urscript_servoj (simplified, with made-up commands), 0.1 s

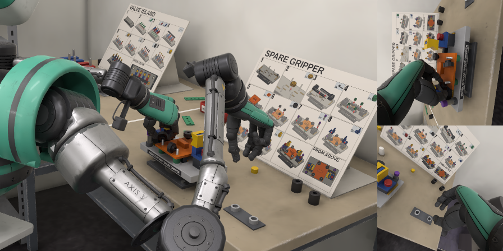R joints -16 58 53 136 56 -101 41, 364 -443 154, 0 0 -100, 87 -50 0, 19, tips 15 30 124, 24 64 125, 6 64 125, -10 40 66, -22 39 59. L joints 92 1 -88 93 38 -71 20, 493 -191 92, 53 23 -82, -40 92 0, 10, tips 15 -29 124, 16 -62 125, 6 -44 64, -10 -41 57, -22 -41 51. Torso joints 227. Base. Camera -583 -725 593, 85 37 -36, 42 -91 6
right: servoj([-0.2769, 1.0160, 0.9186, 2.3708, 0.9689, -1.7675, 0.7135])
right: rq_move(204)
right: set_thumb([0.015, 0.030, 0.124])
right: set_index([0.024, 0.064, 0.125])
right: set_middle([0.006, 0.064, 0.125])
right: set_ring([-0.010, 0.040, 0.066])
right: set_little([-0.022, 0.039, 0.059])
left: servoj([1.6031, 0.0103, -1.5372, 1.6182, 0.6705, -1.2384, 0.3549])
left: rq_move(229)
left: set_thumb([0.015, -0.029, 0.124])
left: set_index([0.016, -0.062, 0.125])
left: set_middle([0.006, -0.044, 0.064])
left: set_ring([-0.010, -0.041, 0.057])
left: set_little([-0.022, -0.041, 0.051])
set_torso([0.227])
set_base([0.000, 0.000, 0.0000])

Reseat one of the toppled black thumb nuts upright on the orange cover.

right: set_thumb([0.015, 0.029, 0.124])
right: set_ring([-0.010, 0.040, 0.065])
right: set_little([-0.021, 0.039, 0.060])
left: servoj([1.6200, 0.0113, -1.5143, 1.6259, 0.6929, -1.2581, 0.3412])
left: rq_move(255)
left: set_thumb([0.016, -0.042, 0.121])
left: set_index([0.018, -0.050, 0.121])
left: set_middle([0.006, -0.044, 0.063])
left: set_ring([-0.010, -0.042, 0.057])
left: set_little([-0.021, -0.041, 0.051])
set_base([0.000, 0.000, -0.0003])
